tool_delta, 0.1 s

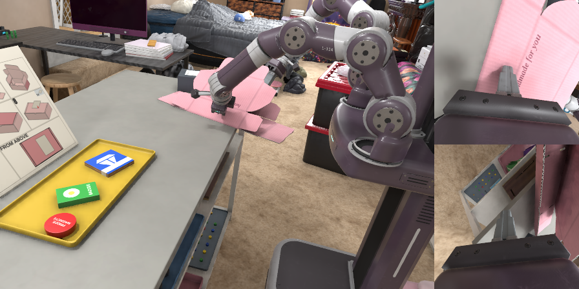R 244 415 1328, -45 84 -32, -51 -53 -68, 0. L 61 439 1098, 9 65 75, 20 -75 63, 0. Base. Camera 1283, 5 47 88, 100 -10 0

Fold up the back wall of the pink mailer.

R500500500 L498495506501500500500 B500500500
